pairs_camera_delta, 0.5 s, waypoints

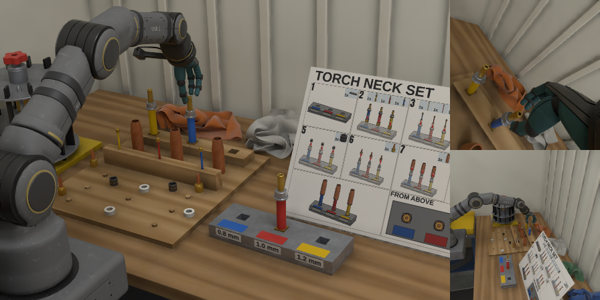R -81 -125 1691, 5 90 44, 35 -43 83, 35, tips 12 16 105, 18 63 105, 4 63 105. Base. Camera 792, -5 -89 -45

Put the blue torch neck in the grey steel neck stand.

position x=+3 y=+35 z=+17 rotation rx=+0.1 ry=+0.0 rz=+0.0 grip=+1 thumb thumb_x=-1 thumb_y=+0 thumb_z=+0 index index_x=+0 index_y=+0 index_z=+0 middle middle_x=+0 middle_y=+0 middle_z=+0 | base forward=+0 left=+0 turn_left=+0.0
